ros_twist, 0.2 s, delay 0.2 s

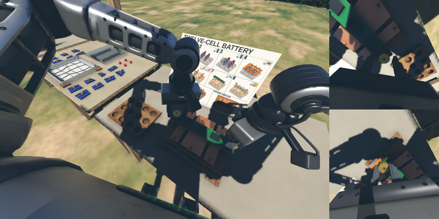R 300 -141 126, 0 1 -100, -66 75 1, 29. L 364 48 126, 0 0 -100, -31 95 0, 48. Base. Head 16 50. Camera 113 22 447, 61 18 -77, 28 -96 0

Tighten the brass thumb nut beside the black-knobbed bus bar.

right_twist: {linear: {x: 0.000, y: 0.000, z: 0.000}, angular: {x: 0.00, y: 0.00, z: 0.00}}
right_gripper: {position: 0.017}
left_twist: {linear: {x: -0.001, y: 0.001, z: -0.003}, angular: {x: 0.00, y: 0.00, z: 0.00}}
left_gripper: {position: 0.017}
cmd_vel: {linear: {x: 0.000, y: 0.000}, angular: {z: 0.00}}
head: {pan: 0.00, tilt: 0.00}
